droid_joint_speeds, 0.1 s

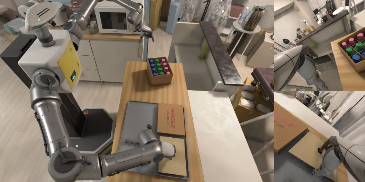R joints 56 74 -66 83 -113 44 -142, 688 -424 36, 0 0 -100, 99 -11 0, 45, tips 12 9 134, 16 93 136, 6 47 80, -11 43 72. L joints 104 93 -108 107 -106 52 -120, 594 418 202, 1 0 -100, -96 -29 -1, 73, tips 9 10 133, 16 -111 135, 7 -47 80, -11 -43 71. Torso joints 734. Base. Camera 538 -669 900, -2 62 -78, 100 2 0

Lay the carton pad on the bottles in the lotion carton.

[-0.02, -0.03, -0.01, -0.02, -0.02, -0.02, 0.01, 0.56, 0.000, 0.000, 0.000, 0.000, 0.000, 0.000, 0.000, 0.000, 0.000, 0.000, 0.000, 0.000, 0.00, 0.00, 0.00, 0.00, 0.00, 0.00, 0.00, 0.29, 0.000, 0.000, 0.000, 0.000, 0.000, 0.000, 0.000, 0.000, 0.000, 0.000, 0.000, 0.000, 0.000, 0.000, 0.000, 0.00]
